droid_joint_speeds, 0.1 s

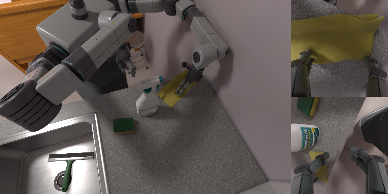R joints 138 35 -94 123 -72 93 106, 380 -74 1041, 24 -9 -97, -91 32 -26, 51, tips 0 -34 145, 12 34 147, -12 33 147. L joints 116 19 -105 63 -74 86 106, 669 63 926, -1 -1 -100, 44 90 -1, 126, tips 0 74 146, 12 -74 147, -12 -74 146. Torso joints 162. Camera 663 -423 1602, -23 41 -88, 88 47 -1

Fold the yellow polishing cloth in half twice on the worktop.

[0.00, 0.01, 0.00, 0.01, 0.00, 0.00, 0.01, 0.60, 0.000, 0.000, 0.000, 0.000, 0.000, 0.000, 0.000, 0.000, 0.000, 0.07, -0.05, -0.02, -0.01, -0.05, 0.05, 0.03, 0.00, 0.000, 0.000, 0.000, 0.000, 0.000, 0.000, 0.000, 0.000, 0.000, 0.001]
